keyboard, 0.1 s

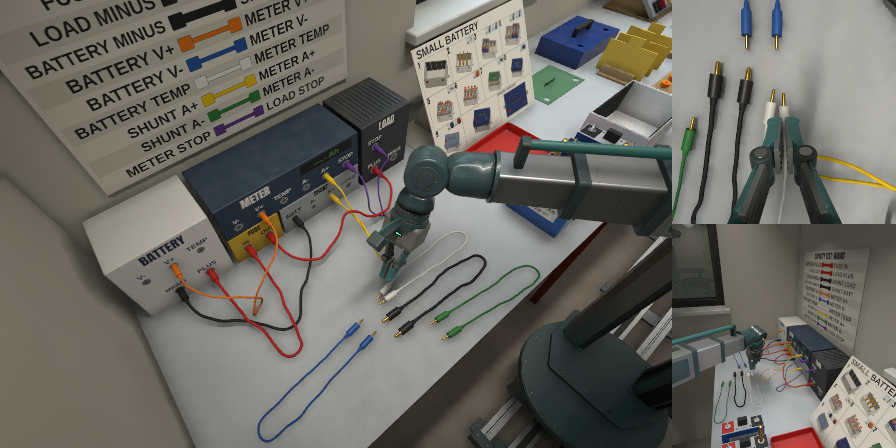R 66 635 357, -25 92 -30, -74 2 67, 2. Base. Camera 700, -5 80 60, 100 6 0

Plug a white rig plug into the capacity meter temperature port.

> d6 f7 w6 z13
